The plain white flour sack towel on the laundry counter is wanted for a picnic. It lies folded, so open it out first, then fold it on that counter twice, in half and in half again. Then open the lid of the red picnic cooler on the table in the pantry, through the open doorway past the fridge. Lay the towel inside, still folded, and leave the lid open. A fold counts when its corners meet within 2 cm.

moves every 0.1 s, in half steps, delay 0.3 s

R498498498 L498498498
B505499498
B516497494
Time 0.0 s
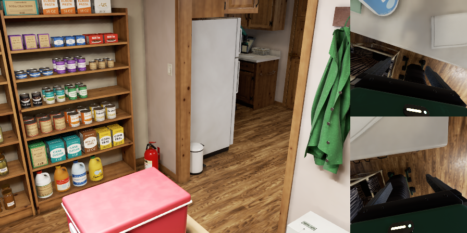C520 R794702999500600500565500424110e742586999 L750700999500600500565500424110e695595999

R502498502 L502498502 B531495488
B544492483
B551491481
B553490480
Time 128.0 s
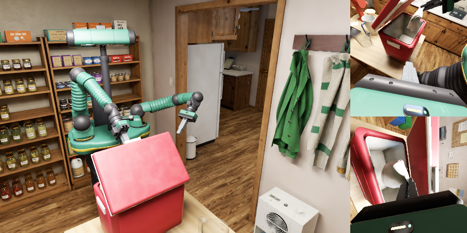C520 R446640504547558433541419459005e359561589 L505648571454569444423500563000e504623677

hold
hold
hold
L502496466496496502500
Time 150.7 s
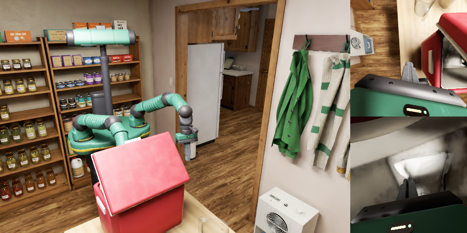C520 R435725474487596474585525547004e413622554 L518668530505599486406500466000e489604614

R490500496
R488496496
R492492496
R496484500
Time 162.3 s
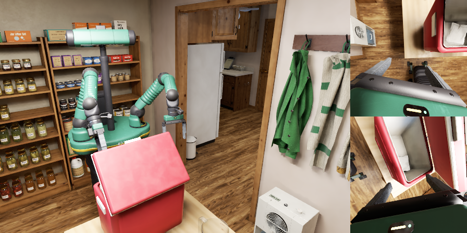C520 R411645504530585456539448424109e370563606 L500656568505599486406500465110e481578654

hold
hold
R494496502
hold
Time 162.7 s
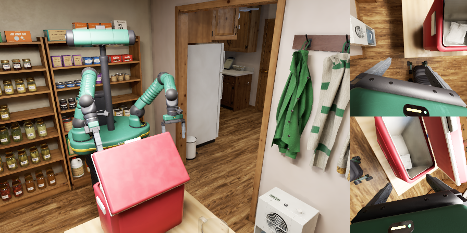C520 R408644505529587459535451420109e370563606 L499656569505599486406500465110e481578654

hold
R496498502
hold
hold
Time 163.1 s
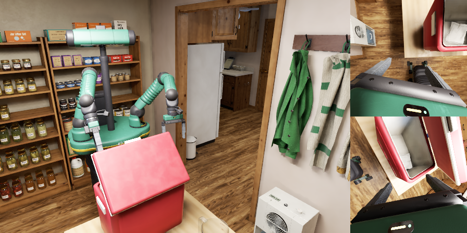C520 R408644505529587459535451420109e370563607 L499656569505599486406500465110e481578654

hold
hold
hold
hold
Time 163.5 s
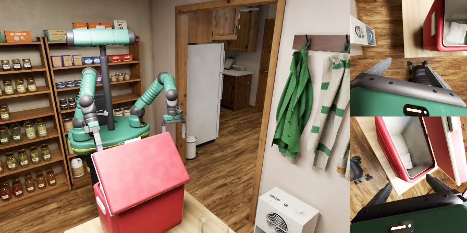C520 R408644505529587459535451420109e370563607 L499656569505599486406500465110e481578654

hold
hold
hold
hold
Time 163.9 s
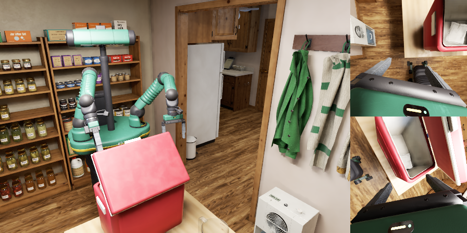C520 R408644505529587459535451420109e370563607 L499656569505599486406500465110e481578654

done
